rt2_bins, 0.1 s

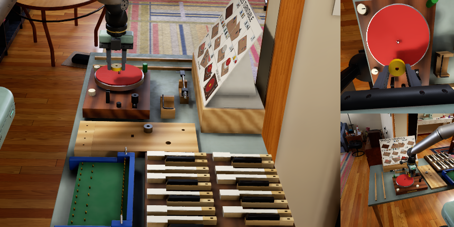R 453 323 900, -1 -1 -100, 100 0 -1, 36. Base. Camera 542 -1275 1673, 5 86 -51, 100 -4 5

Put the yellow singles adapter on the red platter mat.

0 129 141 127 128 128 128 193 128 128 128
